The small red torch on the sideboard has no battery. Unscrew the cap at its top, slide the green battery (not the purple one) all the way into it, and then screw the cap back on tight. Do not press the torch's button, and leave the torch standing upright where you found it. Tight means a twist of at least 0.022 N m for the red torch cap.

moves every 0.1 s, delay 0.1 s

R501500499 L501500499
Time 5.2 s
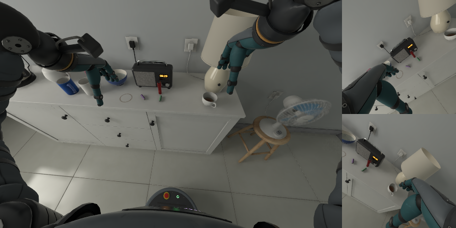C552 R540548322500600500508500600096t515488623i521606624m504606625r487607622l472604602e592535278 L448562324500600500492500400096t515512623i521394624m504394625r487393622l472396602e398553273

hold
Li501500500r500511501l500502501
L500499498i502500500m501500500r500542494l502524507
Li502500500m502500500r502563467l506554496
Lr503549448l507560468
Lr502521458l505536455
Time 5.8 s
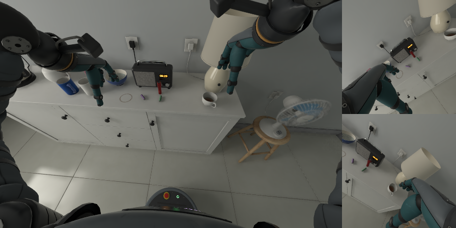C552 R540548322500600500508500600096t515488623i521606624m504606625r487607622l472604602e592535278 L448562323500600500492500400096t515512623i523395624m506394625r489458589l477452596e398553273

Ll501510466
Ll500499485
Lr500500498
Lr500500498l500499497
Ri501500500r500489501l500498501 Lr500500498
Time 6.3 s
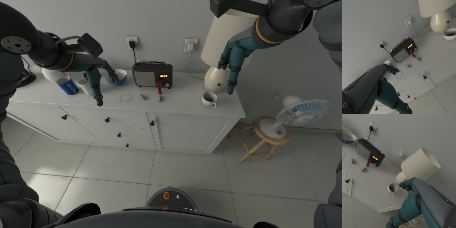C552 R540548322500600500508500600096t515488623i521606624m504606625r487607622l472604602e592535278 L448562324500600500492500400096t515512623i523394624m506394625r490461569l478461561e398553273

Ri502500500m501500500r500458494l502476507 Lr500500498
Rm502500500r502437467l506446496 Ll501500500
Rm502500500r503451448l507440468 Lr500499499
Ri501500500r502479458l505464455 Lr500499499
Rl501490466
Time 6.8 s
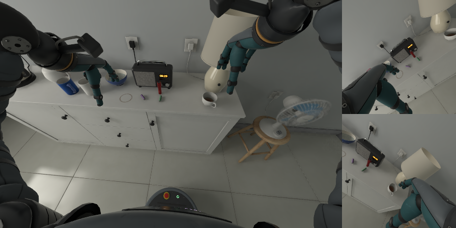C552 R540548322500600500508500600096t515488623i523605624m506606625r490539574l479538576e592535278 L448562324500600500492500400096t515512623i523394624m506394625r490460567l479461560e398553273

Rl500501485
Rr500500498
R500502498r500500498l500501497 L501502499
R500509498r500500498e500510501 L501509499e501510501
R501517499r500500498e500517500 L500518499e500517500
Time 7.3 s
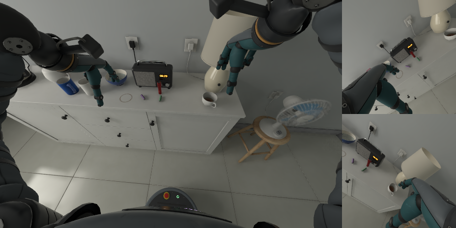C552 R539549322500600500508500600096t515488623i524605624m506606625r490539568l478539560e592536278 L448563324500600500492500400096t515512623i523394624m506394625r490460566l479461560e398553273

R501523499l501500500e501522500 L500523499e499522499
R501521499r500501499e500521500 L500520499e500520500
R500519498r500501499e500520500 L501519499e501520501
R500519498e499520501 L501519498e501520501
R501518499e499519501 L501518498e501519501
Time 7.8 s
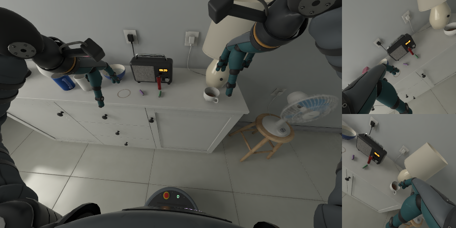C552 R539550322500600500508500600096t515488623i524605624m506606625r490540567l479539560e592536278 L448564324500600500492500400096t515512623i523394624m506394625r490460567l479461560e397554272

R501514499e499516501 L500513499e502517503
Re498511501 L500506499e503512505
R500501498
hold
hold
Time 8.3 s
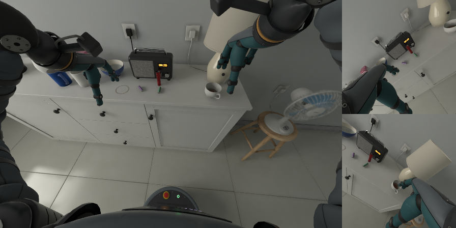C552 R540548322500600500508500600096t515488623i524605624m506606625r490540567l479539560e591535278 L448562324500600500492500400096t515512623i523394624m506394625r490460566l479461560e398553273

hold
R502501500500502505500t500502501i500495501m500498500e506502495 L502501501501499499500t500498501i500505501m500502500
R503502500501505512500t500507501i500489501m500492500 L503502504502498497500t500493501i500511501m500508500
R505503499500509522500t500511501i500486501m500488500 L505502508503497495500t500489501i500514501m500512500
R507504499499512531500t500512501i500488500m500488500 L506503511504495493500t500488501i501512500m500512500
